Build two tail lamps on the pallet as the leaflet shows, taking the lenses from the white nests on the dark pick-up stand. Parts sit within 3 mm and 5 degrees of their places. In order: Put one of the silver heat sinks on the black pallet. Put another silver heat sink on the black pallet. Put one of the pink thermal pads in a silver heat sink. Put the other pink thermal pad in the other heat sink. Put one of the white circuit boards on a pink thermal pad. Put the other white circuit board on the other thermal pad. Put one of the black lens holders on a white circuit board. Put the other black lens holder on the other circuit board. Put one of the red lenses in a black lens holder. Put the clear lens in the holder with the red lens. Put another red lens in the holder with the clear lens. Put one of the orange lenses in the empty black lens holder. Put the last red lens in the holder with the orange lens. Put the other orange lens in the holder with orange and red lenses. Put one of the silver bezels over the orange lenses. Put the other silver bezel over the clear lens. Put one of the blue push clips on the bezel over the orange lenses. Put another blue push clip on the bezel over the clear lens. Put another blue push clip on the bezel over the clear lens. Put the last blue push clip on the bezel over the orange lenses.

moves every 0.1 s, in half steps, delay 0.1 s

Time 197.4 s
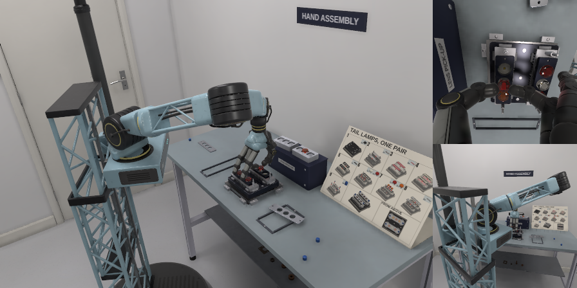C526 R523704599497600499414497449018t500477658i530611668m500518660r470611668e497589497

R500510500
hold
hold
hold
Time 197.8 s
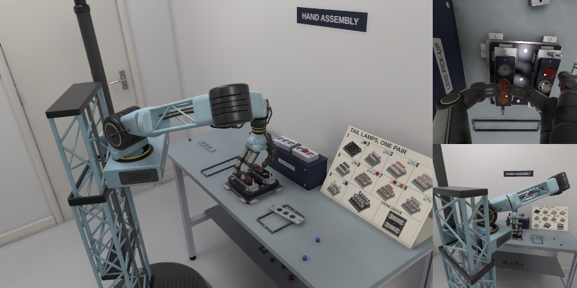C526 R523706599497600499414497449018t500477658i530611668m500518660r470611668e497589498

Rm500498499
R500502500t500501500m500499500
Rt500499500m500501500
hold
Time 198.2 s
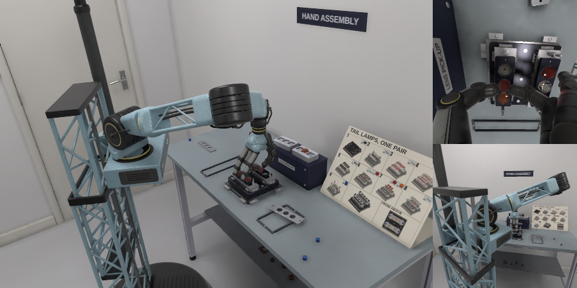C526 R523706599497600499414497449018t500477658i530611668m500518660r470611668e497589498

Rt500498500m500502500
Rt500496500i500506496m500505500r500506496
Ri500509493m500506500r500510493
Rt500498500i500510492r500511492
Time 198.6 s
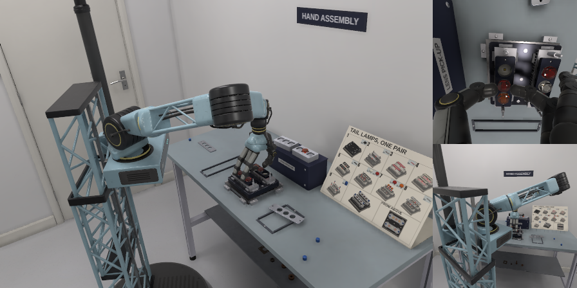C526 R523706599497600499414497449024t500474658i530614666m500521660r470614666e498590498

Ri500508494m500502500r500507494
Ri500505496r500504496
Ri500503497r500504496
hold
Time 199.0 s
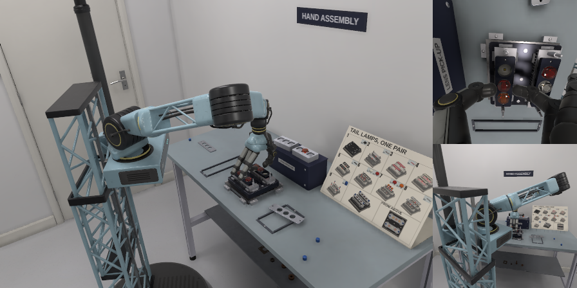C526 R523706599497600499414497449028t500473658i530623658m500524660r470620661e497590498

Rr500503497
Rr500503497
hold
Rr500503497
R500494500
R500488500r500503497
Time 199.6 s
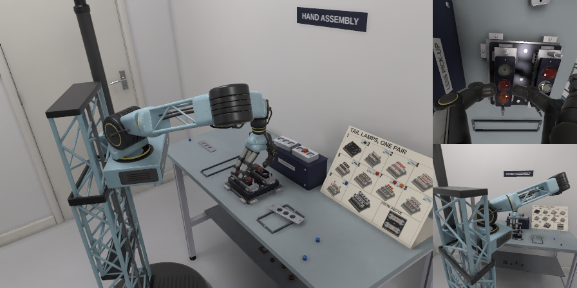C526 R523706599497600499414497449028t500473658i530624657m500524660r470619662e497590498

R500478500r500507494
R504470500r500507494e492486498
R516460501r500507493e492486498
R534454502500498500500r500503497e496488502
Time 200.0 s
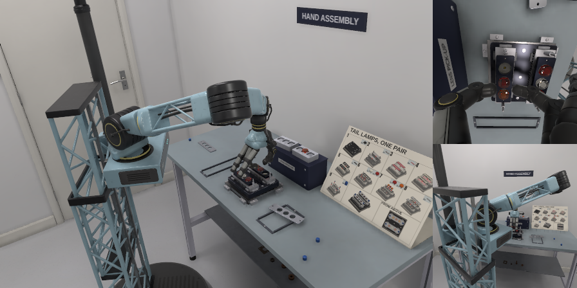C526 R524702599497600498414497449028t500473658i530624657m500524660r470622660e496587497

R556454501500494500500e500490506
R574456500500492500500e507496512
R586460501500492500500e513500519
R594462503500492500500e519506523
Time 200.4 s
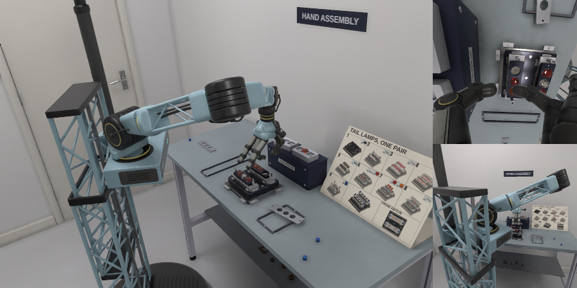C526 R535692600497600498416497446028t500473658i530624657m500524660r470625656e496585498

R598466501500492500500e523510527
R598472501498492498500e524510531
R594478501498492498500e526514533
R588484503500492498500e524516531
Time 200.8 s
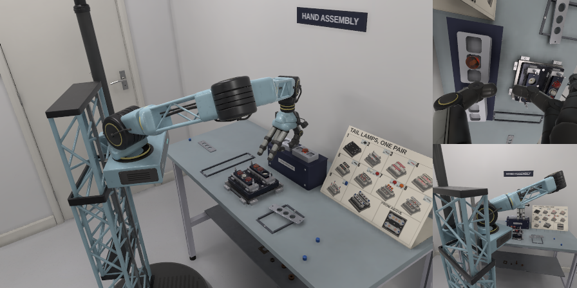C526 R555685600497600498420496441028t500473658i530624657m500524660r470625656e501587504

R570492500500492498500e521516525
R550500499
R528506499
R512508501
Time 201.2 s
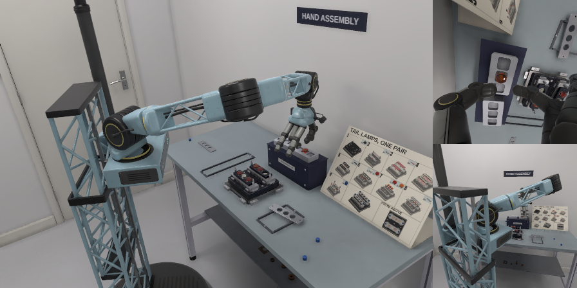C526 R571683601496600498423496436028t500473658i530624657m500524660r470625656e505591510

hold
R500500500500498498500
hold
hold
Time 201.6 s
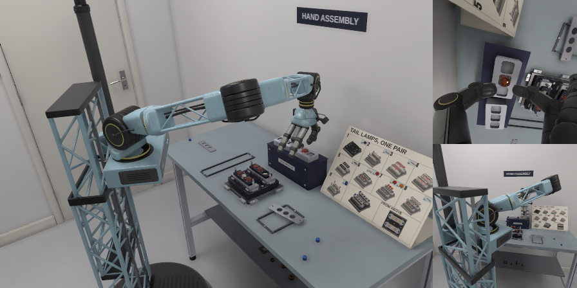C526 R573684601497600498423497436028t500473658i530624657m500524660r470625656e506591511

hold
R498506500
R498512500500500498500
R498520498
R498524498502498498500
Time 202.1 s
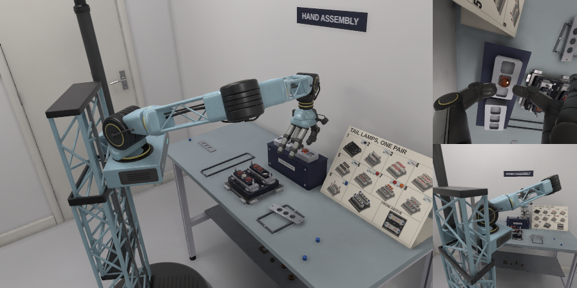C526 R572685601498600498423497436028t500473658i530624657m500524660r470625656e506591511

R500520498
R500512500
hold
R500502502
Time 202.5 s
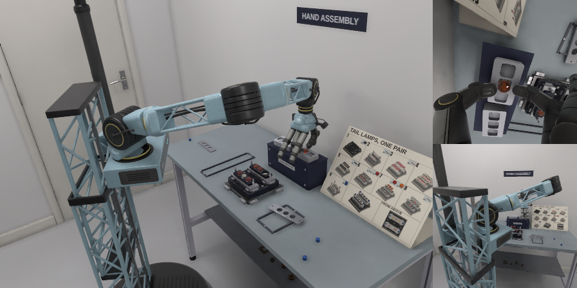C526 R572689601499600499424498435028t500473658i530624657m500524660r470625656e506593510

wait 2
Rt500502500m500498500
Rt500505500m500495500
Rt500505500
Rt500504500m500495500
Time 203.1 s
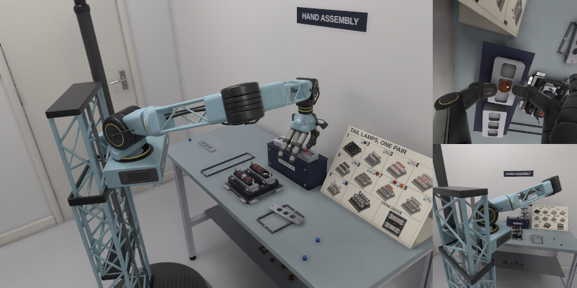C526 R572689601499600499424498435025t500474658i530624657m500523660r470625656e506593510

Rt500503500m500495500
Rt500498500m500499500
Rt500500499i500497503m500497498r500496503
Ri500496504m500498498r500493506
Rt500502499i500494505m500497499r500493506
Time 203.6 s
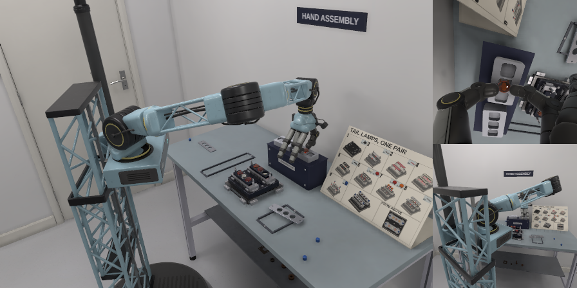C526 R572689601499600499424498435019t500476658i530624657m500519660r470624657e506593510

Ri500492506r500494505
R500498500i500492506r500492506
R500494500i500494505e500504498
R500490500i500495503
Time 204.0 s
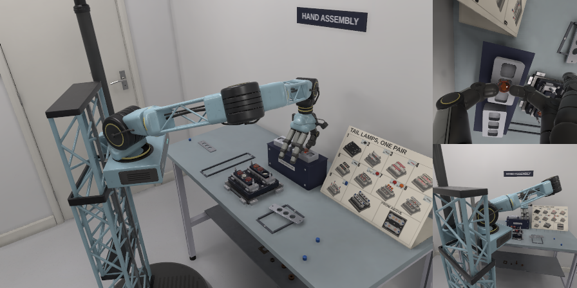C526 R572689601499600499424498435018t500477658i530616664m500518660r470616664e506593510

R498480498
R498470498
R500470500
R500476500
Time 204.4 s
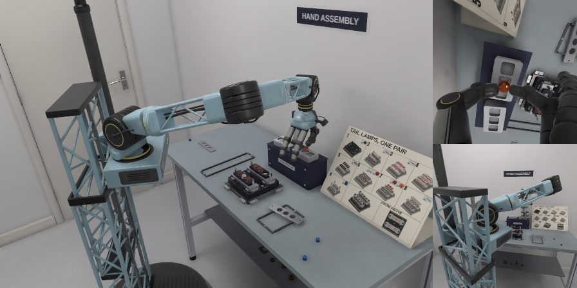C526 R572685601499600499424499435018t500477658i530610667m500518660r470612667e505592509

R500486502
hold
hold
hold
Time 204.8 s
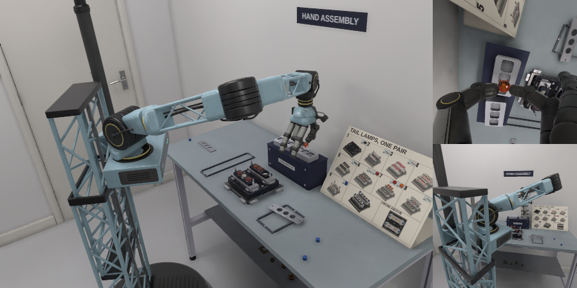C526 R572682601499600499424498435018t500477658i530610667m500518660r470612667e505589510

R490500497500502500500
R478500495e493498488
R458502492500504500500e485494477
R439506489500508502500e477488471
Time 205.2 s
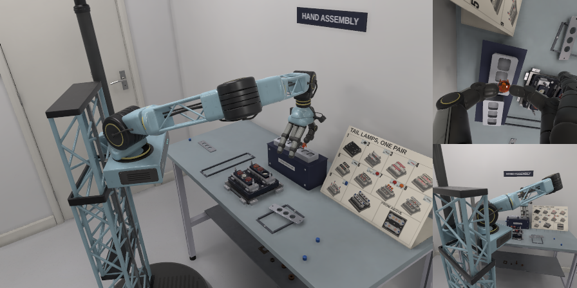C526 R569682600499600499423499436018t500477658i530610667m500518660r470612667e504589509

R421514488500510502500e472484464
R409522485500510502500e468484460
R405530485500510502500e470488462
R405536483500510502500e472494464
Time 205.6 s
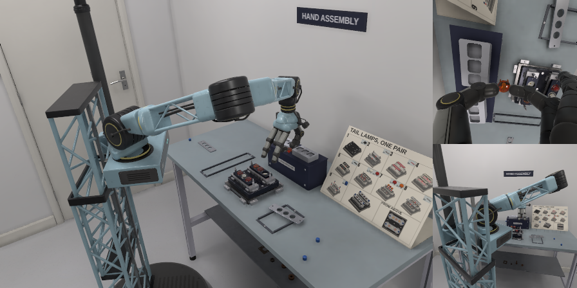C526 R551685597499600499419498442018t500477658i530610667m500518660r470612667e498586501

R409540483500510502500e474494469
R415540486500508502500e479500475
R433542488500506502500e487504481
R450542491500506502500e497512490
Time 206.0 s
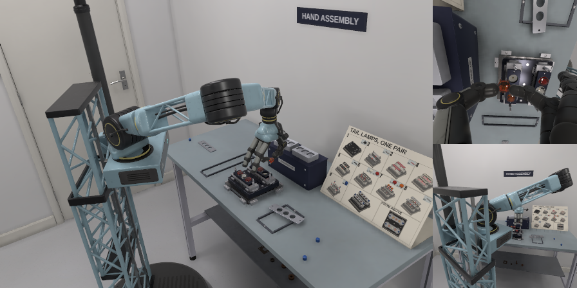C526 R532694594498600499415498447018t500477658i530610667m500518660r470612667e493584494

R470540496e504518494
R486534499e508520498
R496524500500500502500
R500514500
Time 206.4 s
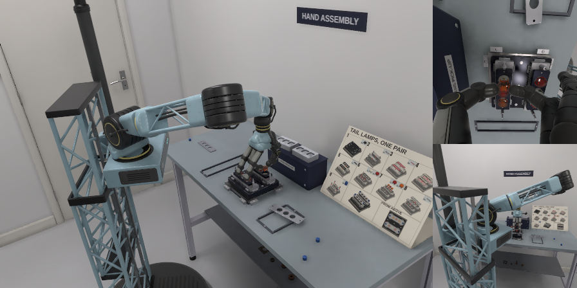C526 R527702593498600498414497449018t500477658i530610667m500518660r470612667e493587492

R500506500
hold
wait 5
R502500500
R502502500
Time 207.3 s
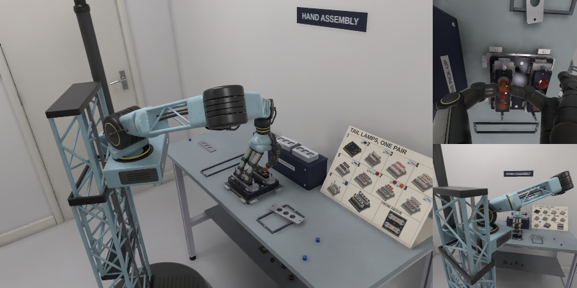C526 R527703593497600498414497449018t500477658i530611667m500518660r470612667e493588493

R500504500
R500504500
R500506500
R500508500
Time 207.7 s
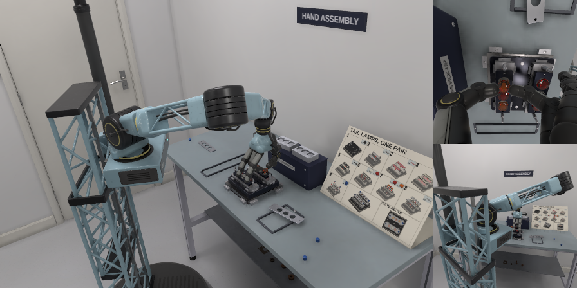C526 R527704593497600498414497449018t500477658i530611667m500518660r470612667e494589493

R500510498
R500510498
R500506500
hold
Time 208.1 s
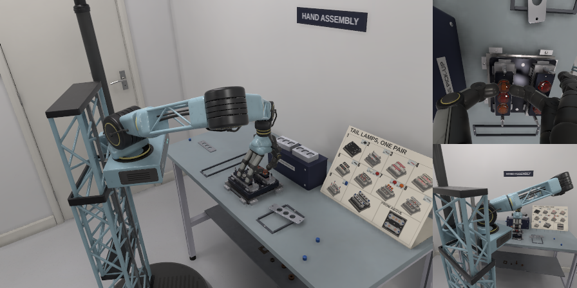C526 R527706592497600498414497449018t500477658i530611667m500518660r470612667e494590493

hold
hold
Rm500499500
R498502500t500499500m500499500
